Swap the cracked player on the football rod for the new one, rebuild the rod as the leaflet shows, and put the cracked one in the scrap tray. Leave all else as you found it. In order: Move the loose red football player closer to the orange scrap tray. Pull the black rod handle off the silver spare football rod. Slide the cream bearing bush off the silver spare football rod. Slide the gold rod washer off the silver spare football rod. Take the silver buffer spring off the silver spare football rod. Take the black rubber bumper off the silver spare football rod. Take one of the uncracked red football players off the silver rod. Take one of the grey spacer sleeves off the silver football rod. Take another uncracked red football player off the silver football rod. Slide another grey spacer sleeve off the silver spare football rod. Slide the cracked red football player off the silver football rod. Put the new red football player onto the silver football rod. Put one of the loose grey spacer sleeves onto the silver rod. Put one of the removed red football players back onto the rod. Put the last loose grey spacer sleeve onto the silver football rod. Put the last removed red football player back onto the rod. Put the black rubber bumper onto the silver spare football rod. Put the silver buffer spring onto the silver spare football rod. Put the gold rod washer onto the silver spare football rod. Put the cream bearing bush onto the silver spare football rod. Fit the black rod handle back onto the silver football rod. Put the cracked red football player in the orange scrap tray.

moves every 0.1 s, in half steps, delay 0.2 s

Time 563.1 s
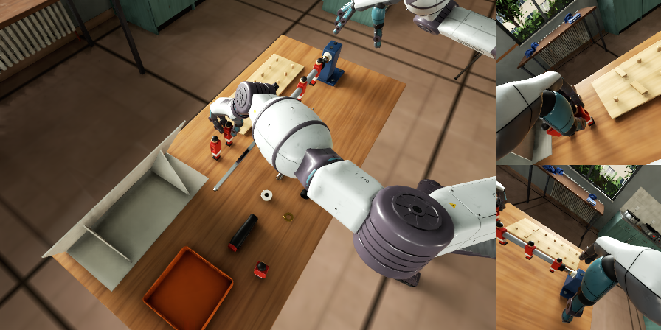C557 R591639467500600499417500556119t521486652i530630654m506630655e681649518 L484685402500600500583500444020t522464653i534423655m509423655e560610288

L500488500t500502500i500497500m500497500
L500468500t500505500i500495500m500493500
L500440500m500494499e505488493
L503422499t500502500i499497500m500497500
L507416498t499499500
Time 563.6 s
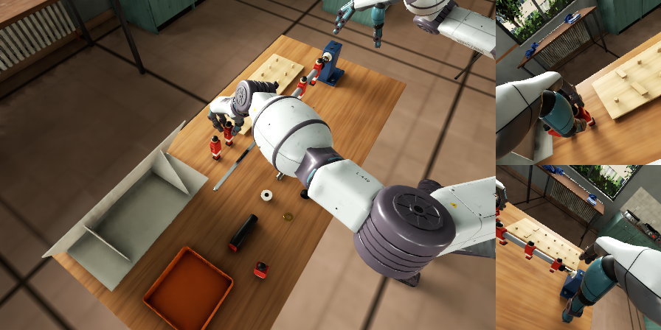C557 R591639467500600499417500556119t521486652i530630654m506630655e681650518 L484682402500600500583500444027t522467653i534419655m509419655e561609288

L517424500
L542446504
L568466508
L600480509
L620484511e516494465
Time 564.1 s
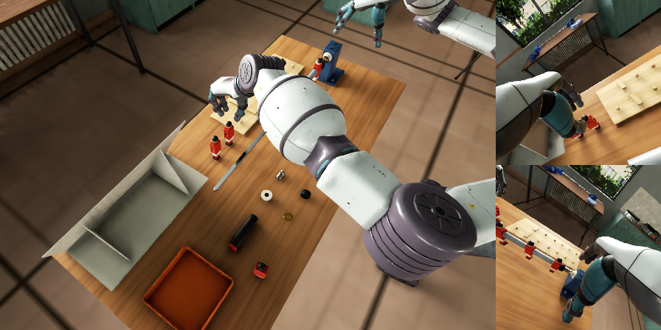C557 R591639467500600499417500556119t521486652i530630654m506630655e681649518 L488664402500600500583500444032t521468653i533416655m509416655e563603285

L622486512
L608492510
L581510508
L552530505
L523546503
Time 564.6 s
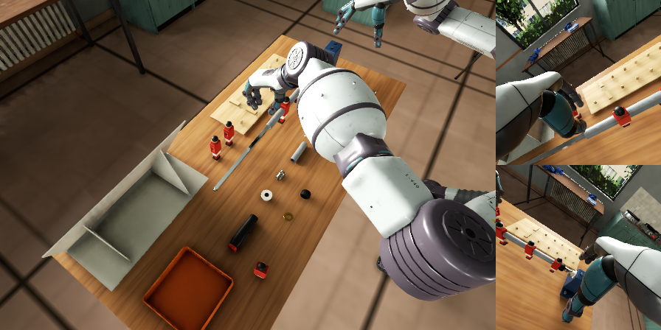C557 R591639467500600499417500556119t521486652i530630654m506630655e681650518 L515660405499600500583501444031t521468653i533416655m509416655e567600278

L508554501
L500550500
L500540500
L500520500
L502506501
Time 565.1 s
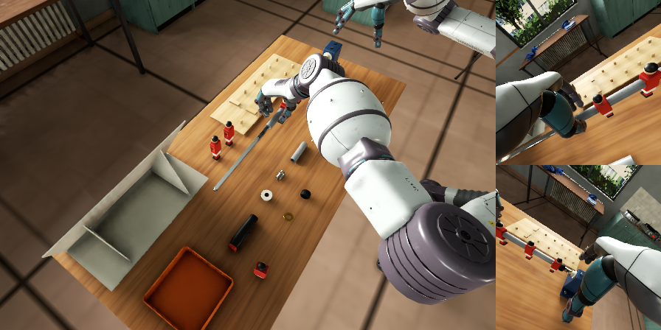C557 R591639467500600499417500556119t521486652i530630654m506630655e681650518 L522670405500600500583500444031t521468653i533416655m509416655e566602277

hold
hold
Lt500498500i500502500m500503500
Lt500495500i500506500m500506500
Lm500506499
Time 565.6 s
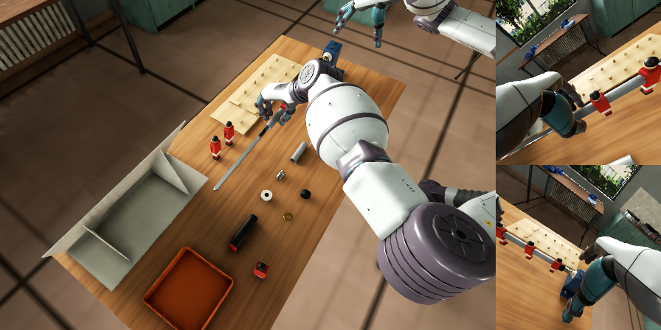C557 R591639467500600499417500556119t521486652i530630654m506630655e681650518 L522673405500600500583500444031t521468653i533416655m509416655e566603277

Lt500496500i500506500m500506499
Lt500496500i500506500m500506500
Lt500501500i500506500m500502500
Lt500496499i500503499m499502499
Lt501486496i499506497m499505497
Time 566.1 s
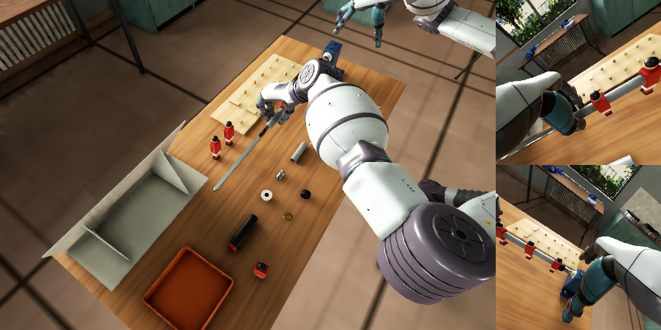C557 R591639467500600499417500556119t521486652i530630654m506630655e681650518 L522673405500600500583500444019t521463653i534424655m509424655e566603277

Lt502478493i498509496m499509496
L500500500t503477492i498511496m500510495
Lm500511496
Lt503478493
Lt502478493m499510496
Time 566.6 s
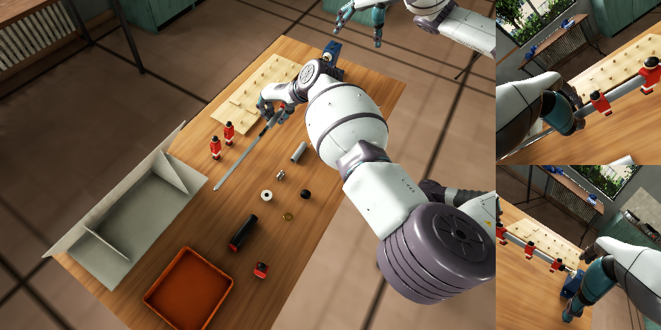C557 R591639467500600499417500556119t521486652i530630654m506630655e681650518 L522673405500600500583500444016t521461652i533425654m509424654e566603277

hold
hold
L492500488e503510488
L481500473e507514477
L464500445e516522455
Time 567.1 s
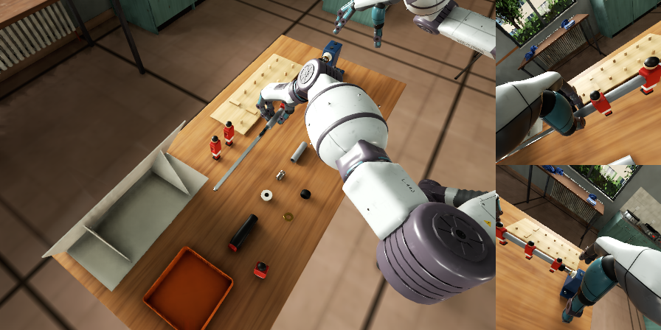C557 R591639467500600499417500556119t521486652i530630654m506630655e681650518 L522673405500600500583500444016t521461653i533425654m509425654e566603277

L450500424
L438500407
L434500401
L431500397
L433500398e531532443
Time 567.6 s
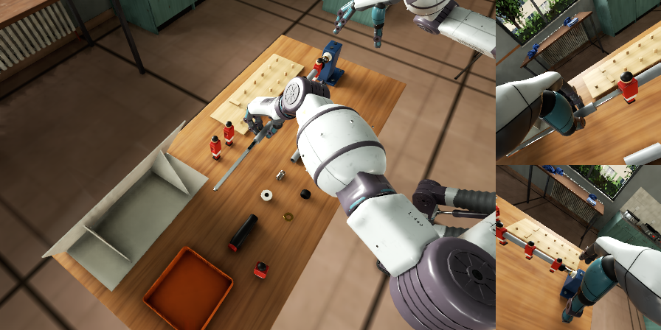C557 R591639467499600499417500556119t521486652i530630654m506630655e681649518 L511673388500600500583500444016t521461653i533425654m509425654e570608266

L431500397e528534451
L433500398
L433498398500500500500
L433498398
L433500398
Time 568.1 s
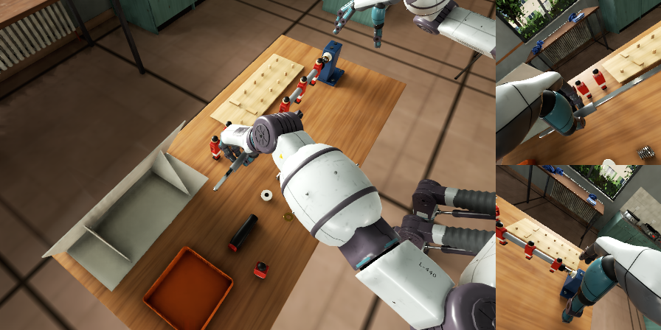C557 R591639467500600499417500556119t521486652i530630654m506630655e681650518 L493673362500600500583500444016t521461653i533425654m509425654e578615253

L433500398
L439498405
L442498413
L449498422
L455498429e505512493
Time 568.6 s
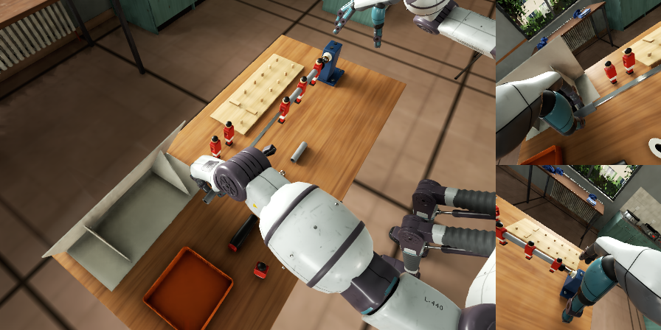C557 R591639467500600499417500556119t521486652i530630654m506630655e681650518 L476673337501600500583500444016t522461653i533424654m509424654e582618247

L466500439
L481502450
L513502473
L547504491499500502500
L585504508
